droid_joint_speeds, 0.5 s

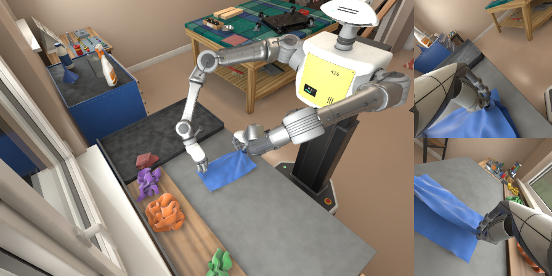R joints 79 50 -124 71 -1 37 67, 657 -216 73, 0 2 -100, 8 100 2, 2, tips 18 45 135, 26 61 137, 6 66 135, -11 55 132. L joints 96 10 -127 94 -24 -4 119, 409 -189 73, 0 0 -100, 8 100 0, 0, tips 16 -38 134, 27 -52 135, 6 -53 137, -12 -52 131. Torso joints 787. Base. Camera 1027 448 1061, -37 -59 -72, -81 59 -7

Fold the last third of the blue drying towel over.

[0.18, -0.02, -0.07, 0.11, -0.04, -0.04, 0.18, 1.00, 0.000, 0.000, 0.000, 0.000, 0.000, 0.000, 0.000, 0.000, 0.000, 0.000, 0.000, 0.000, 0.12, 0.16, 0.01, 0.19, 0.00, 0.00, 0.00, 1.00, 0.000, 0.000, 0.000, 0.000, 0.000, 0.000, 0.000, 0.000, 0.000, 0.000, 0.000, 0.000, 0.000, 0.000, 0.000, 0.000]
